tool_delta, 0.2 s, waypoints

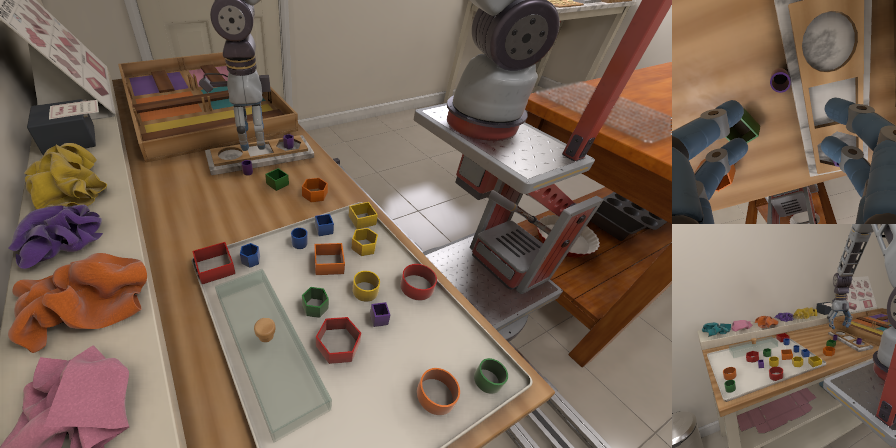R -180 414 768, 2 100 5, -19 -4 98, 66, tips 18 -40 146, 18 41 147, -18 41 147, -18 -41 147. Base. Camera 1359, 3 67 75, 100 -4 0

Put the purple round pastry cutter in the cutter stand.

R504495500491493537483t500507500i500488500m500488500r500512500 B500500500
